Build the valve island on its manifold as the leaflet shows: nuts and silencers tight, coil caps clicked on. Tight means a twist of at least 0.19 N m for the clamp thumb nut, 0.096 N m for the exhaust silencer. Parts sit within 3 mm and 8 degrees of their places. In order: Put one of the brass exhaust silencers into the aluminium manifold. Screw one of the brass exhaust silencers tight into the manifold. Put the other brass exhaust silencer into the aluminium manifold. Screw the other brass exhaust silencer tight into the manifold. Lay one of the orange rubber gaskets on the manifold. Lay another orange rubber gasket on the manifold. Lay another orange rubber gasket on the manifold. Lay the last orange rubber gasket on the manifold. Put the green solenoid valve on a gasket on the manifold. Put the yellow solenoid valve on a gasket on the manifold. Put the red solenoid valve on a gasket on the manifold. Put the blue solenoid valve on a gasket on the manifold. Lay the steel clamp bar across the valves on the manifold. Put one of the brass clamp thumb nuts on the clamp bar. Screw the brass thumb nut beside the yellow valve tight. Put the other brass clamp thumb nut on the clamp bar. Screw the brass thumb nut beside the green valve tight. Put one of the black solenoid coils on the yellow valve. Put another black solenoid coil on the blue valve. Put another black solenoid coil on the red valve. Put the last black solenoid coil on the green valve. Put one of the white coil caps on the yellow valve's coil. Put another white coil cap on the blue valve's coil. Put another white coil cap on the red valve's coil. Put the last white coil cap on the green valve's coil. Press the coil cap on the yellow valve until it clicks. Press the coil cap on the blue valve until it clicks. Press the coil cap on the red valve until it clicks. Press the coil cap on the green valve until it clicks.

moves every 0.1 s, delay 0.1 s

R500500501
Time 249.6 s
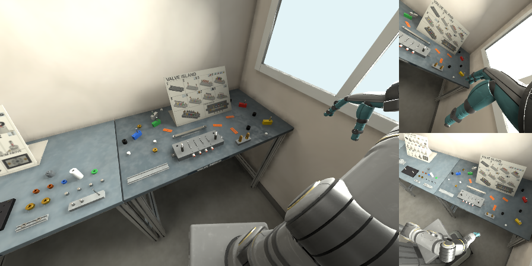C544 R597564326501600502498498600081t513490603i518589604m503589605e539548261

R500503501
R500509501e500509500
R500519501e500518500
R500527501e500526500
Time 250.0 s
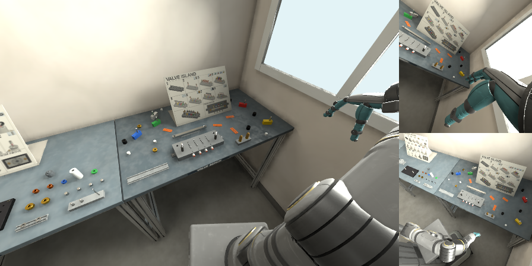C544 R597565326501600502498498600081t513490603i518589604m503589605e539547261

R500532501e499528499
R500531501e499528499
R501528501e500527500
R501521500e502527502
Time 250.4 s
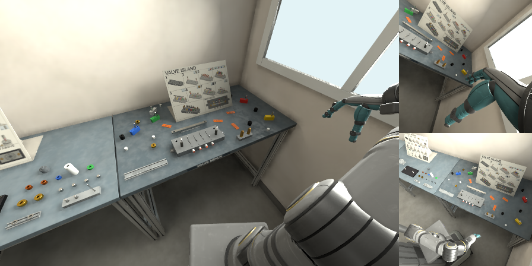C544 R597566326501600502498498600081t513490603i518589604m503589605e539547261

Re502519502
R500505501
hold
hold
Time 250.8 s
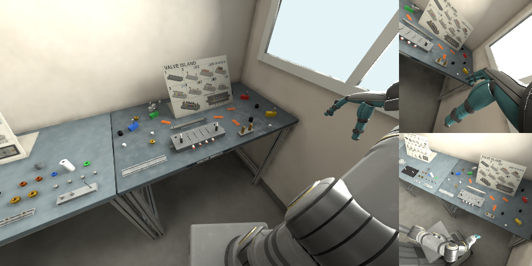C544 R597564326501600502498498600081t513490603i518589604m503589605e539548261

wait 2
R494505512500498500500t500503501i500497501m500497500
R486510524500496500500t500508501i500491501m500491500
R478518538500493500500t500512501i500489501m500488500
R473523546500491500500t500512500i500488500m500488500
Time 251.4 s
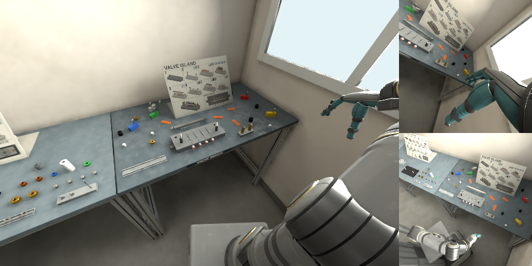C544 R595566329501600502496498600081t513492604i518585605m503586605e539548262

R470528550500490500500t500511500i500490500m500488500
R469530552500490500500t500511500i500489500m500488500
R468533552500491500500t500513500i500489500m500488500
R468535551500491500500t500512500i500489500m500489500
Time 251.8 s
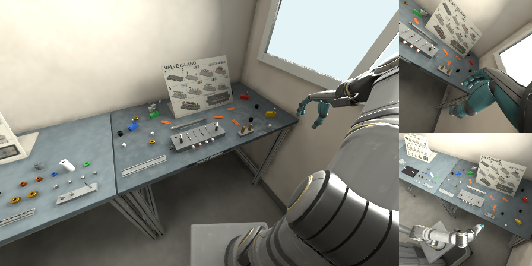C544 R586574345500600501485499599052t513507605i518571606m503571605e541548264

R469537551501491500500t500509499i500495499m500497499
R470538551501491500500t500499500i500498500m500499500
R471540550501491500500t500502500i500498500m500498500
R471542548501491500500t501511497i500491498m500494499
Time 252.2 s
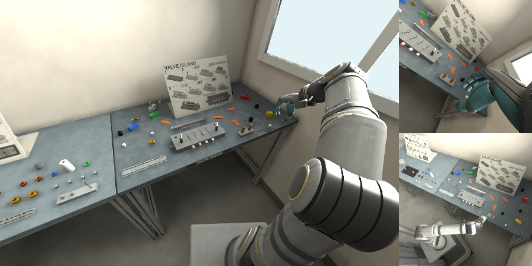C544 R576586362500600501475499597033t513518604i518562605m503563605e545549271

R471542546501491500500t500501500i500498500m500498500
R472541545501491500500t500507499i500495499m500497500
R473541543500492500500t499496501i500504501m500501501
R476540540500493500500t500497501
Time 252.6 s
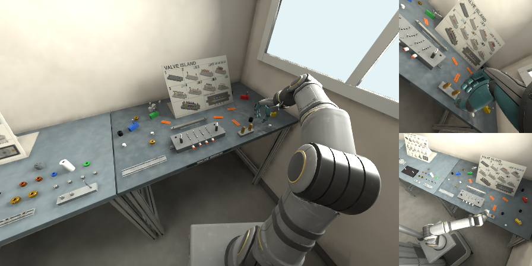C544 R566600378500600501465499594025t513521604i518558605m503560605e550552281

R480535533501494500500
R485528524501495500500
R491517514
hold
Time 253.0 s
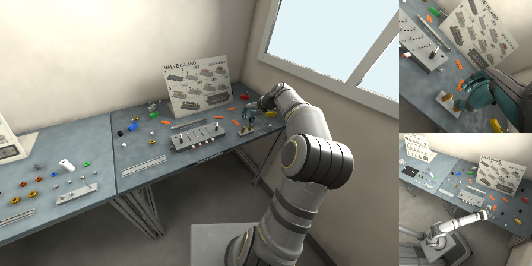C544 R558612390500600501458499591029t513519605i518560605m503560605e553557291

hold
hold
hold
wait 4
R500509497
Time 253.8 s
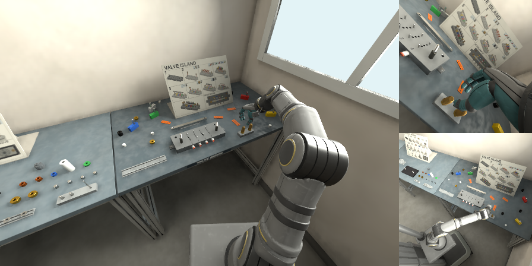C544 R557614391500600502457499590029t513519605i518560605m503560605e553558292

R499517495
R499522495
R499520497
R500518499
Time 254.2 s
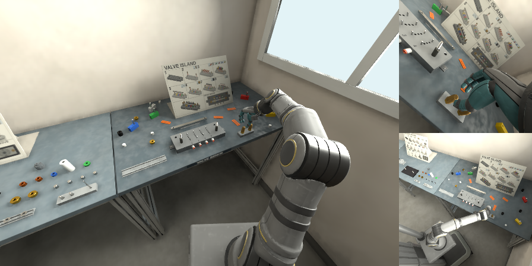C544 R557619390500600502457499590029t513519605i518560605m503560605e553558292

R500516499
R500513500
R500510500
hold
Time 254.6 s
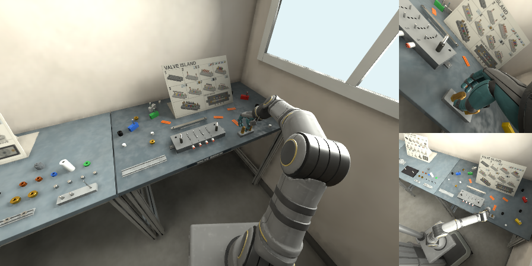C544 R557624389500600502457499590029t513519605i518560605m503560605e554558292

hold
hold
Rt500504500i500497500m500497500
Rt500506500i500495500m500495500
Rm500495500
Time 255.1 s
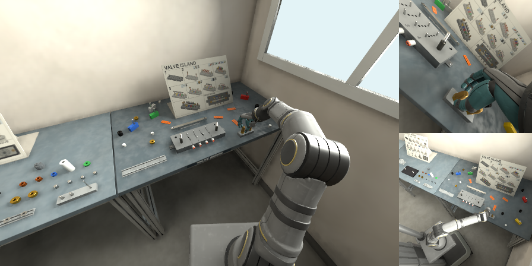C544 R557626390500600502457499590028t513519605i518560605m503560605e554558293

Rt500505500i500495500m500494500
Rt500504500i500495500m500494500
Rt500505500i500495500m500494500
Rt500505500i500495500m500494500
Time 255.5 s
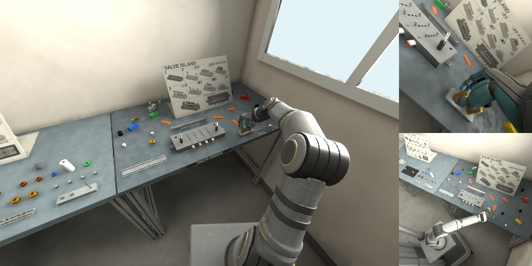C544 R557626390500600502457499590015t513526605i518554605m503553606e554558293

Rt499500500i500495500m500500499
Ri500495500m500500499
Rt500506498i500498499m500496498
Rt501511497i500497499m500494499
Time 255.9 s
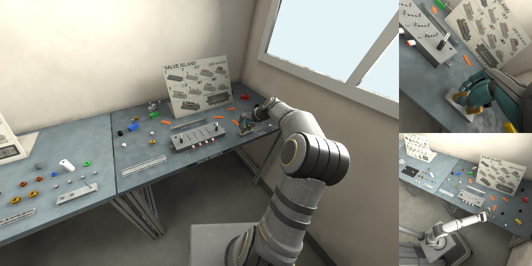C544 R557626390500600502457499590012t513526605i518549606m503551606e554558293

Rt501512497i500497498
hold
Rm501495498
Rt500509497m501494497
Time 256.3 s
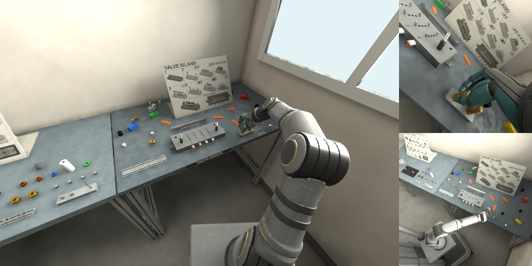C544 R557626390500600502457499590009t513528605i518549605m503551606e554558293

R500498500i499496498
R500493501
R499488501t500510497i499496499
R498484500500499500500
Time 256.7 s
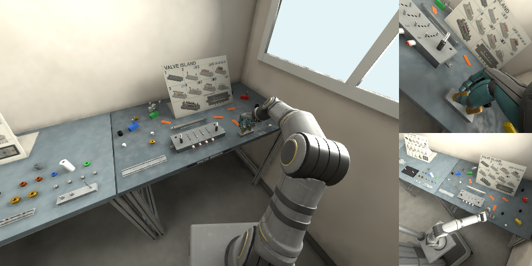C544 R557625390500600502457499590010t513528605i518549605m503551606e554558293

R494480498500495500500
R487476495500487500500t500511497i500495499
R477472492500476500500t500512496i500495498
R467467488500466500500
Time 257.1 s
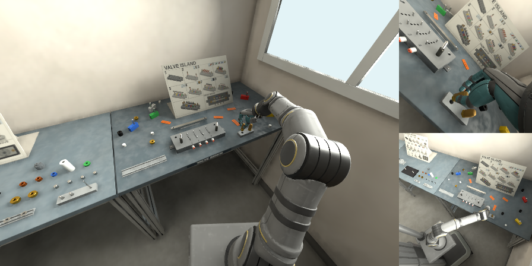C544 R555619389500600502452499588010t513528605i518549605m503551606e553557292

R460466485500458500500i499495498m500493498
R456467483500453501500
R457472483500453501500
R459478484499454501500
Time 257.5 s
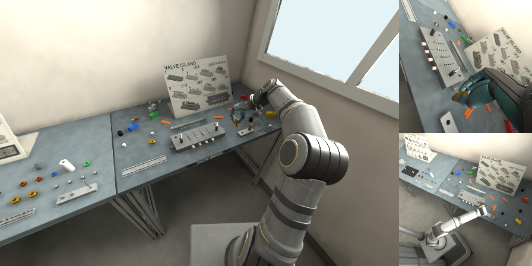C544 R542608384500600502420499559009t513528604i518549605m503551606e554558293

R468485488499464500500
R480492493499478500500
hold
hold
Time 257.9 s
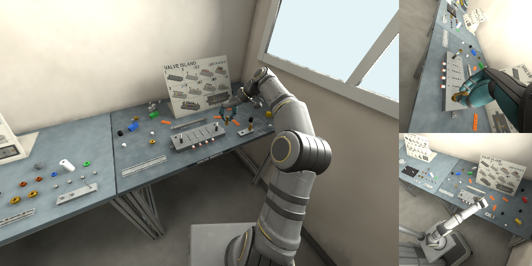C544 R530602380499600501402499519009t513528604i517549605m503551607e553563300

hold
hold
B502499504
B508496515
B517493531
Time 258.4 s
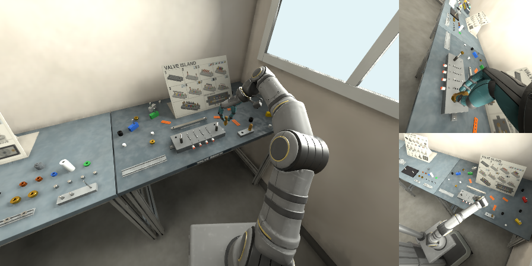C544 R530602380499600501402499517009t513528604i517549605m503551607e553563300

B526489547
B534487560
B538485569
R500500501 B541484573
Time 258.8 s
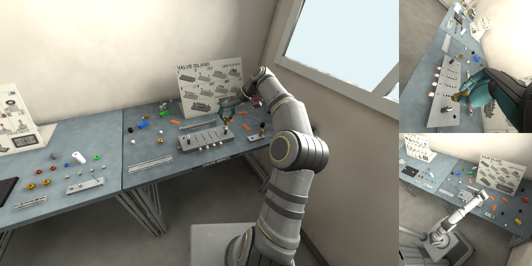C544 R530602380499600501402499517009t513528604i517549605m503551607e553563301

Rt499511497i500494498m501492496 B540484573
B537486568
B532488558
B525490545
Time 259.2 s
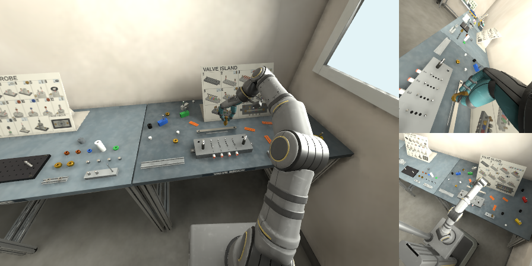C544 R530602379499600500402499517009t513528605i518549605m503550606e553563300

B516493529
B507497513
hold
hold
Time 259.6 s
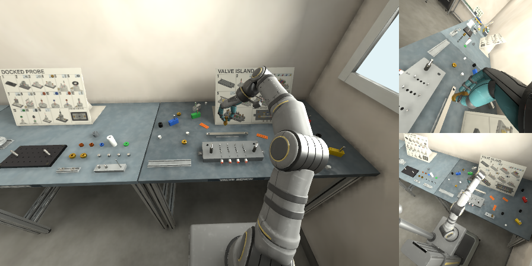C544 R530602379499600500402499517009t513528605i518548605m503550606e553563300

hold
hold
R488505491500484500500
R475512482500468500500
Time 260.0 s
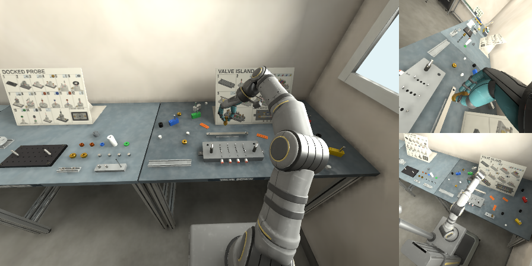C544 R530602379499600501401499517009t513528605i518548605m503550606e553563300

R464520474500454500500
R461525472500450500500
R462529472500451500500
R465530474499454500500
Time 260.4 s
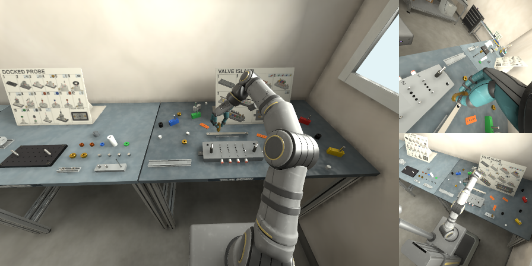C544 R520608372499600500403499475009t513528605i518548605m503550606e551566304

R472526479499463500500
R480521484499473500500
R488512490500484500500
hold
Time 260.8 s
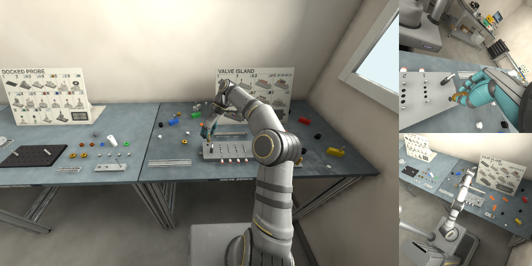C544 R510617364499600499425499434009t513528605i518548605m503550606e547569309

hold
R501500500
hold
hold
hold
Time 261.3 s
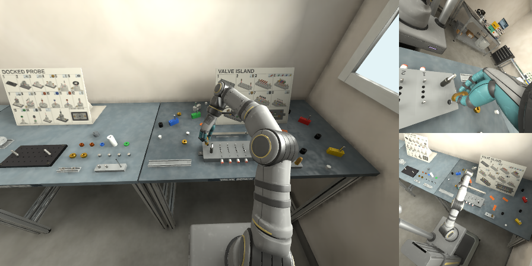C544 R508619363499600499429499429009t513528605i518548605m503550606e546570309

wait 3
R502501502
R504502504
R504503505
R503503503
R501503501
